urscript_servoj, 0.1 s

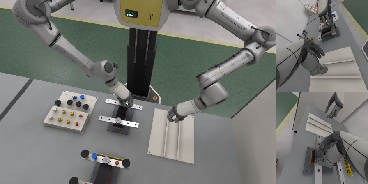R joints 88 37 -129 111 -6 -20 100, 495 5 104, 1 -1 -100, 37 93 -1, 36, tips 14 24 134, 26 76 136, 7 77 135, -11 43 71. L joints 36 73 -55 116 87 -43 -27, 540 295 134, 0 0 -100, -37 93 0, 40, tips 14 -23 134, 26 -79 135, 7 -79 135, -11 -43 71. Torso joints 890. Base. Camera 968 137 860, -59 -8 -80, -20 98 5
servoj([1.5413, 0.6529, -2.2464, 1.9410, -0.1107, -0.3472, 1.7386]) # right
rq_move(167) # right
set_thumb([0.014, 0.024, 0.134]) # right
set_index([0.026, 0.076, 0.136]) # right
set_middle([0.007, 0.077, 0.135]) # right
set_ring([-0.011, 0.043, 0.071]) # right
servoj([0.6234, 1.2813, -0.9525, 2.0308, 1.5187, -0.7455, -0.4684]) # left
rq_move(158) # left
set_thumb([0.014, -0.023, 0.134]) # left
set_index([0.026, -0.079, 0.135]) # left
set_middle([0.007, -0.079, 0.135]) # left
set_ring([-0.011, -0.043, 0.071]) # left
set_torso([0.890])
set_base([0.000, 0.000, 0.0000])

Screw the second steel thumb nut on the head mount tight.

servoj([1.5326, 0.6482, -2.2080, 1.7567, -0.2259, 0.1116, 1.5007]) # right
rq_move(165) # right
servoj([0.6231, 1.2812, -0.9525, 2.0298, 1.5198, -0.7454, -0.4701]) # left
set_base([0.000, 0.000, -0.0001])
